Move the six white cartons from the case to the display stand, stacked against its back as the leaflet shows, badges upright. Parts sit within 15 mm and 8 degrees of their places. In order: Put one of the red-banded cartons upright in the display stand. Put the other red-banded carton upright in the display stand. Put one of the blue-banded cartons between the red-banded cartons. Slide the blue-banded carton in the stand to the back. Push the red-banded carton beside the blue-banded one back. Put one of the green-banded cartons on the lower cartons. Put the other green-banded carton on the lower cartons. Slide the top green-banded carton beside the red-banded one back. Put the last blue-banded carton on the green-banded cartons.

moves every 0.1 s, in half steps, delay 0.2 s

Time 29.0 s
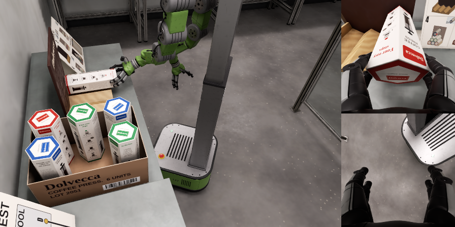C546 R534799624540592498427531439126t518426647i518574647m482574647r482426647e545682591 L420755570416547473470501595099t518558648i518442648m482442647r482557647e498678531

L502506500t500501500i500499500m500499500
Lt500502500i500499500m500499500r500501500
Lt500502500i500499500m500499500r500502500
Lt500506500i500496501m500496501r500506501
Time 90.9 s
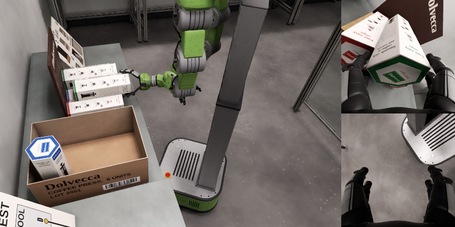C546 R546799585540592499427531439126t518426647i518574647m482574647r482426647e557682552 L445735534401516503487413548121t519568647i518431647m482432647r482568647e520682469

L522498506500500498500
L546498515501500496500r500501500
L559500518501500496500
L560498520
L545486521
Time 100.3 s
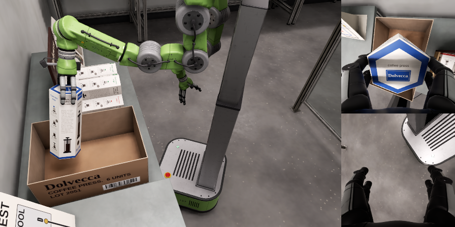C546 R546799585540592499427531439126t518426647i518574647m482574647r482426647e557682552 L406676449483589457455532583099t519558648i518443647m482443647r482558647e491647469

L560492624467496536500
L561496620469498537500
L561502614474502538500
L557508604479506535500
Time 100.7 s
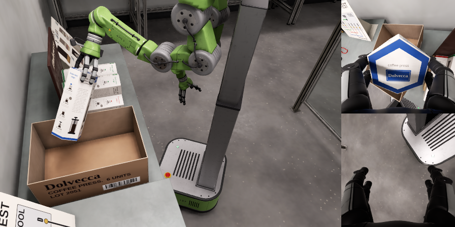C546 R546799585540592499427531439126t518426647i518574647m482574647r482426647e557682552 L417674475466569437443538573099t519558648i518443647m482443647r482558647e504652477

L554510597483508534500
L553514595487510534500
L554522597489512535500
L551526595492516537500
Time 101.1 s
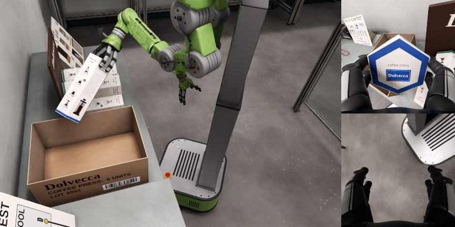C546 R546799585540592499427531439126t518426647i518574647m482574647r482426647e557682552 L429676497447549431437532571099t519558648i518443647m482443647r482558647e509655481

L547528592492520537500
L538534592494524538500
L528542592496528540500
L513548587497532542500
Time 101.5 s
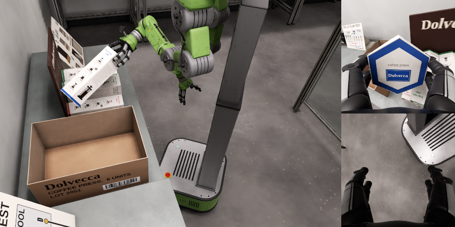C546 R546799585540592499427531439126t518426647i518574647m482574647r482426647e557682552 L438682518429530436440520577099t519558648i518443647m482443647r482558647e513660487

L499552582498536539500
L488552566499534533500
L480548551500530527500t500477500r500459498
L479540537500524520500
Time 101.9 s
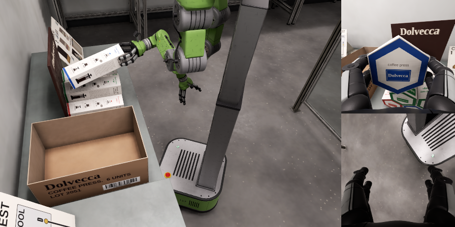C546 R546799585540592499427531439126t518426647i518574647m482574647r482426647e557682552 L439694538410506457457505590099t518558648i518443647m482443647r482558647e514666494

L483532524501520514500
L487520515500514510500
L491510508499510506500
L497502503
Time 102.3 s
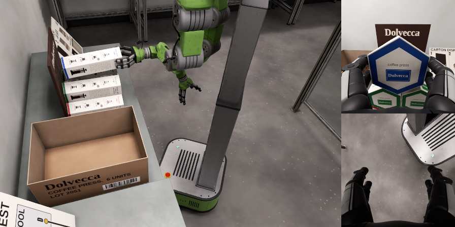C546 R546799585540592498427531439126t518426647i518574647m482574647r482426647e557682552 L435702545405498469469501595099t518558648i518443647m482443647r482558647e512669497

hold
hold
L502496498499500506500
hold
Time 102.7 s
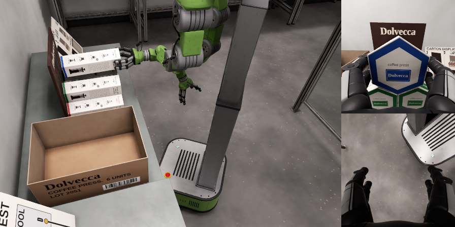C546 R546799585540592498427531439126t518426647i518574647m482574647r482426647e557682552 L434703546404498471471501596099t518558648i518443647m482443647r482558647e512669497

L495500495499500506500
L484506491499500506500
L477512489500498508500
L477518491
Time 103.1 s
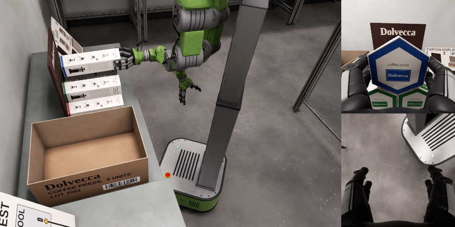C546 R546799585540592498427531439126t518426647i518574647m482574647r482426647e557682552 L433703545404496471471500596099t518558648i518443647m482443647r482558647e511669498

L484522493499500506500
L495524495
L501520496500500500500t500488501i500520501m500520501r500479502
L502516498t500499500i500500501m500500501r500500501
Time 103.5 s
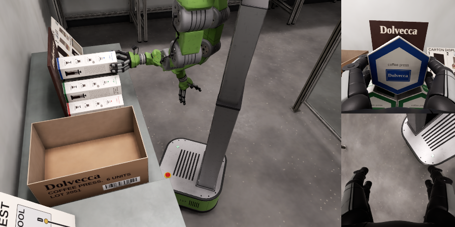C546 R546799585540592498427531439126t518426647i518574647m482574647r482426647e557682552 L428708544405493471471499596099t518558648i518443647m482443647r482558647e509669502

L502510498t500501500i500499500m500499500r500501500
Lt500502500i500499500m500499500r500502500
L501500496t500502500i500499500m500500501r500502500
Lt500502500i500499500m500499500r500502500
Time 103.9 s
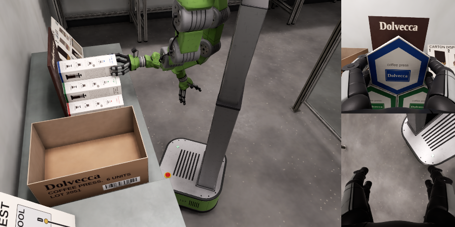C546 R546799585540592498427531439126t518426647i518574647m482574647r482426647e557682552 L428712544405494470470499595105t518560647i518440647m482440647r482560647e508669505

Lt500508500i500493500m500493500r500508500
Lt500508500r500507500
Lr500505500
L501500494t500501500
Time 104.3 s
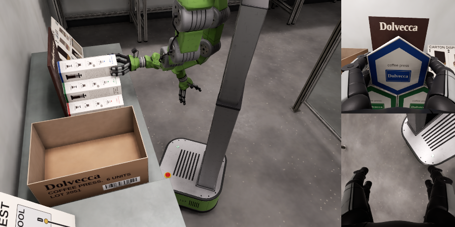C546 R546799585540592498427531439126t518426647i518574647m482574647r482426647e557682552 L428712544405494470470499596115t518566647i518436647m482436647r482565647e508669504

L501500494t500499500
hold
hold
hold
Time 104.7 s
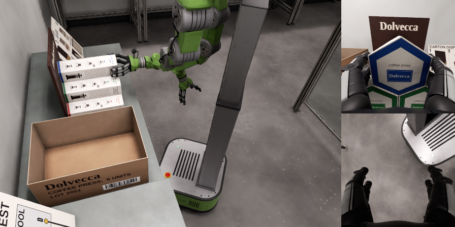C546 R546799585540592498427531439126t518426647i518574647m482574647r482426647e557682552 L428712543405494471470500596121t518569647i518432647m482432647r482568647e508669504

hold
L523498503
L545498511
L563494517
L572486519
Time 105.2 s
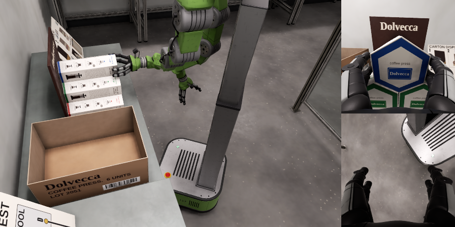C546 R546799585540592498427531439126t518426647i518574647m482574647r482426647e557682552 L434712545405494471471500596121t518569647i518432647m482432647r482568647e510669504

L574472519
L569456518
L569446518
L565444517
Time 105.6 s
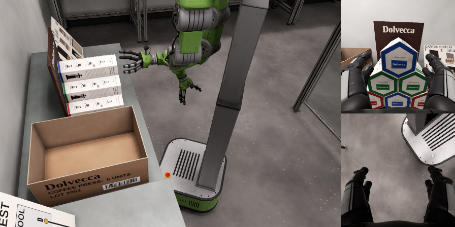C546 R546799585540592498427531439126t518426647i518574647m482574647r482426647e557682552 L448706549404494471471500596120t518569647i518432647m482432647r482568647e516668503

L550456512e517486502
L532472507e511488506
L515486503e505492505
Re503504497 Le501496504
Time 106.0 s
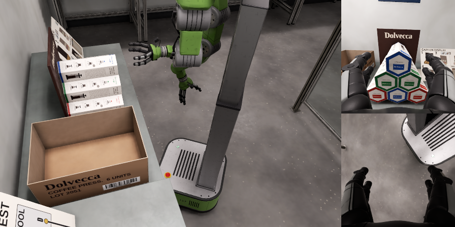C546 R546799585540592498427531439126t518426647i518574647m482574647r482426647e556682553 L459697552405494471471500596120t518569647i518432647m482432647r482568647e520666502

hold
hold
hold
hold
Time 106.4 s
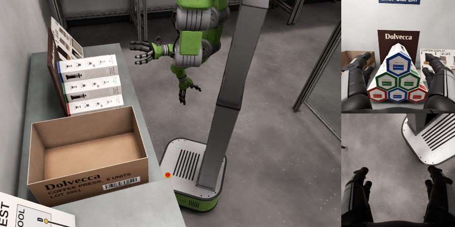C546 R546799585540592498427531439126t518426647i518574647m482574647r482426647e557682552 L459697553405494471471500596120t518569647i518432647m482432647r482568647e521666502

hold
hold
hold
hold
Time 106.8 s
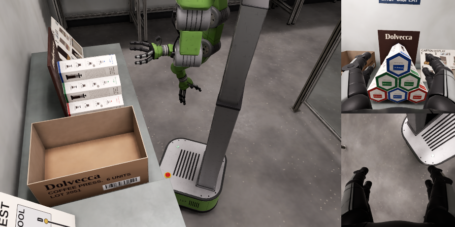C546 R546799585540592498427531439126t518426647i518574647m482574647r482426647e557682552 L459697553405494471470500596120t518569647i518432647m482432647r482568647e520666503

hold
hold
hold
hold
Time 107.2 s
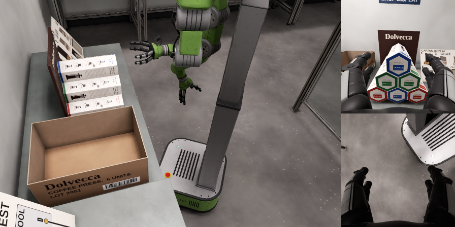C546 R546799585540592498427531439126t518426647i518574647m482574647r482426647e557682552 L459697553405494471470500596120t518569647i518432647m482432647r482568647e520666503

done
